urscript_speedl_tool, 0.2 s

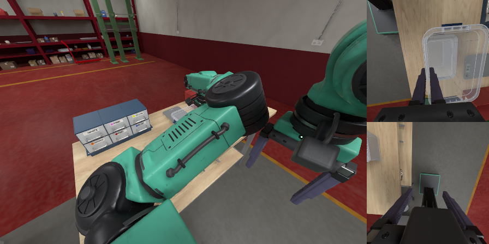R 181 249 126, 0 100 0, 61 0 -80, 80. L 80 404 502, -6 99 8, -61 -11 79, 9. Camera 621, 0 63 78, 100 0 0

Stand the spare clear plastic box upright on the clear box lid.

speedl(in_tool([0.002, -0.002, 0.001, 0.00, 0.00, 0.00]), a=5) # right
rq_move(0) # right
speedl(in_tool([0.002, -0.001, -0.013, 0.00, 0.03, 0.00]), a=5) # left
rq_move(129) # left
